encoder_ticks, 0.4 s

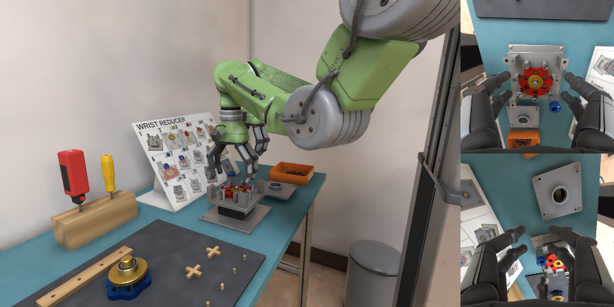R joints -8 -27 45 96 122 147 -36, 389 -148 148, 2 3 -100, -97 25 -1, 36, tips 19 -26 146, 18 26 146, -18 26 147, -18 -26 146. L joints -31 -22 43 88 126 141 -23, 364 23 124, 0 0 -100, 100 -1 0, 87, tips 18 52 147, 18 -51 147, -18 -52 147, -18 51 147. Torso joints 829. Base. Camera 47 582 350, 48 -84 -25, -87 -50 -2
1958,1743,2560,3137,3439,3723,1636,36,19,-26,146,18,26,146,-18,26,147,-18,-26,146,1690,1797,2542,3050,3479,3648,1781,87,18,52,147,18,-51,147,-18,-52,147,-18,51,147,829,0,0,2048

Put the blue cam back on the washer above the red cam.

1885,1827,2378,3267,3616,3572,2088,36,19,-26,146,18,26,147,-18,26,146,-18,-26,146,1880,1724,2603,3063,3468,3660,1581,67,18,46,147,18,-41,147,-18,-42,147,-18,41,147,829,0,0,2048
